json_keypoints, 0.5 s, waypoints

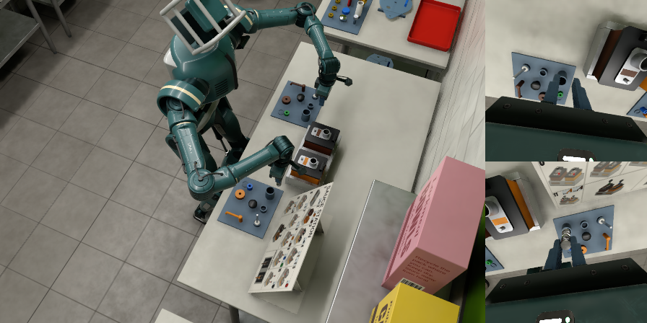R 437 -230 202, 0 0 -100, 1 -100 0, 17. L 465 205 172, 0 0 -100, 0 -100 0, 24. Base. Camera 664 -1018 1679, -22 46 -86, 91 41 -2
{"right": {"points": [437.4, -229.2, 321.8, 437.2, -211.1, 201.7, 437.4, -248.5, 201.9]}, "left": {"points": [464.2, 205.2, 292.3, 464.6, 182.5, 172.4, 464.5, 226.9, 172.2]}, "base": [0.0, 0.0, 0.000]}

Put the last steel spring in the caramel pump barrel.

{"right": {"points": [508.7, -107.5, 347.6, 508.7, -97.9, 227.6, 508.8, -117.9, 227.6]}, "left": {"points": [407.5, 329.6, 263.4, 407.3, 306.9, 143.5, 407.3, 351.3, 143.3]}}
